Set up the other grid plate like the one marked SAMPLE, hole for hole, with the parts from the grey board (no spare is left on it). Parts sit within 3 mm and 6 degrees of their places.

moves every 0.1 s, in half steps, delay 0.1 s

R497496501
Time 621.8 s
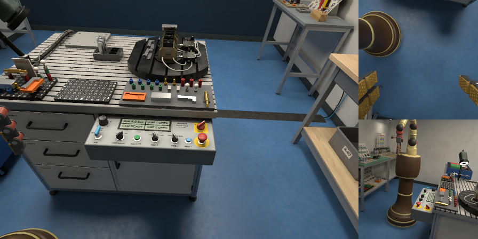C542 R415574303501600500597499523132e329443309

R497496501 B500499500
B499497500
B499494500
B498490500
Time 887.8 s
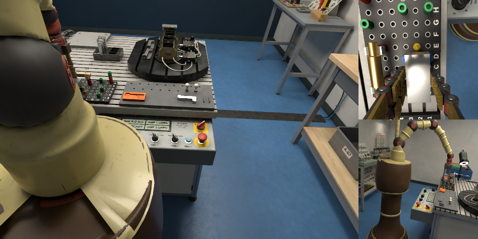C542 R374631453501600499499499400041e406484390

hold
hold
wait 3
R505496498
hold
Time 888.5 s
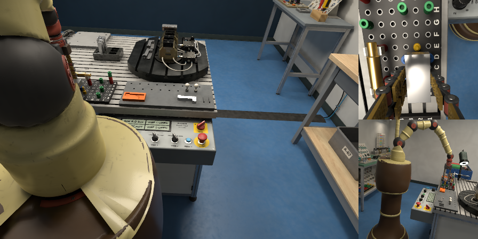C542 R374632453501600499499499400041e405484390

hold
R504494500
hold
hold
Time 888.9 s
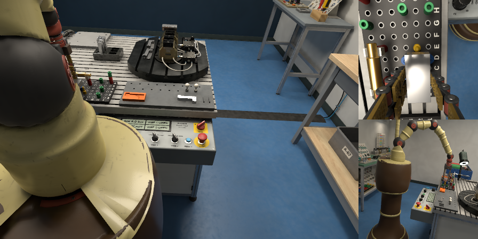C542 R375632453501600499499499400041e406484390

hold
R502496496
hold
R502496496
R501498498
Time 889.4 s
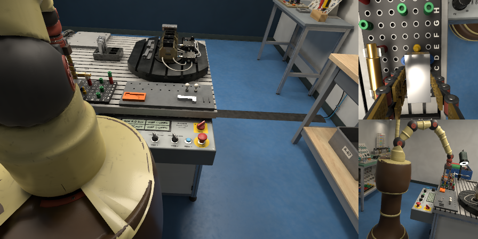C542 R375632453501600499499499400041e406484390

R501500498
R503500499
R503500499
R503500497
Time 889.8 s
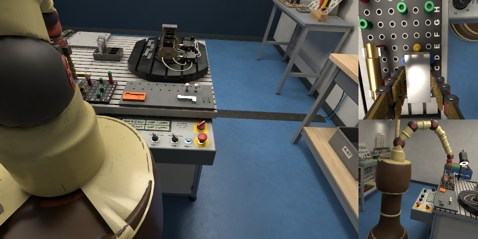C542 R375633453501600499499499400041e405485391

R503500497
R503500499
R503500499
R503500499
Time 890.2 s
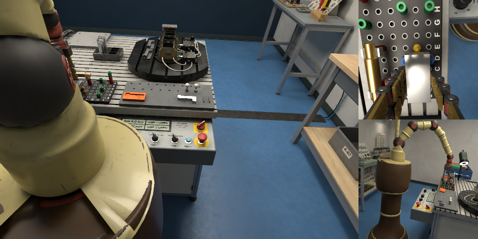C542 R375634453501600499499499400041e405485391

R503500499
R503500497
R503500497
R503500497
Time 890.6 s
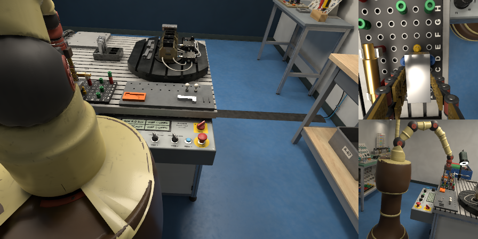C542 R375635453501600499499499400041e405486391

R503500499
R503500499
R503500499
R501500498
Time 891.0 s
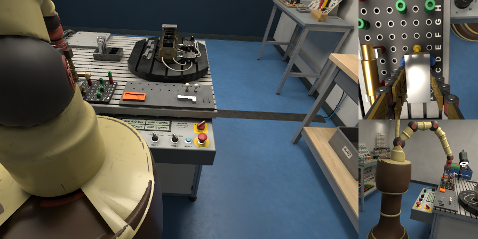C542 R375636453501600499499499400041e405487392

hold
hold
hold
R503496497500500500515
R503496497500500500510
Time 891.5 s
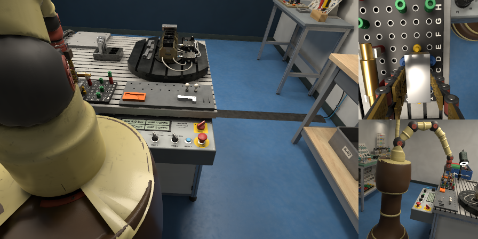C542 R375637453501600499499499400041e405487392

hold
R503496499
hold
hold
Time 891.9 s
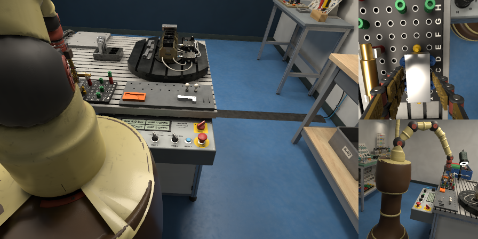C542 R375637453501600499499499400051e405487392

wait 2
R503490497500500500514
R503482497
R503470497501500503500
R510466498
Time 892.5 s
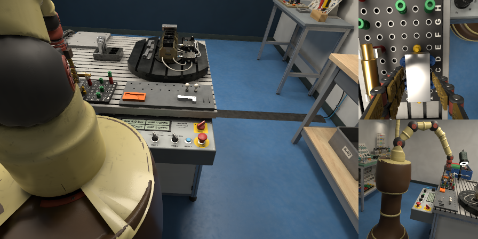C542 R375636453501600499499499400051e405487392

R534472497
R560486492
R584494490
R597496491
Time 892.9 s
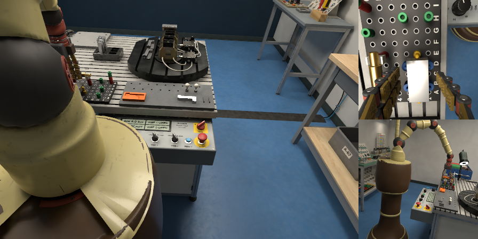C542 R380631452500600499499499400065e409482390

R606494490
R611494488
R611494488
R612496491
